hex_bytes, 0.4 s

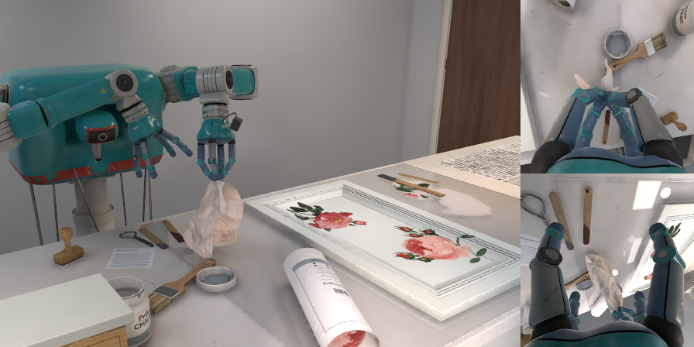R -237 382 1279, 44 90 0, 88 -43 -18, 126, tips 0 -73 123, 72 0 123, 0 73 123, -72 0 123. L -93 370 1136, 3 94 -35, -19 -34 -92, 0, tips 0 2 119, 4 0 118, 0 -9 121, -6 0 120. Camera 566, 0 30 95, 100 -1 0

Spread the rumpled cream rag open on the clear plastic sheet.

80080080080080080000080080080080080080080080080080080080081084B6EA7CA81E804FFF800800800800800800800800800800800800
